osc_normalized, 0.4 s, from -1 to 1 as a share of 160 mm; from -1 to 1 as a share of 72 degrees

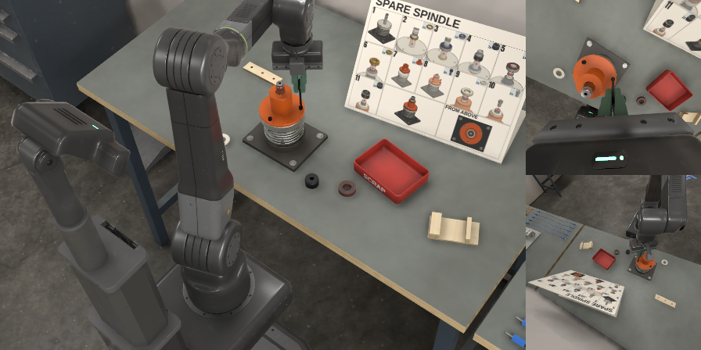R 483 85 201, 0 0 -100, 58 -81 0, 4. Base. Camera -405 -671 1349, 43 45 -78, 64 -77 -9

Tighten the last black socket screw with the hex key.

[0.008, -0.004, 0.173, 0.001, -0.001, 0.238, 1.00, 0.000, 0.000, 0.000]
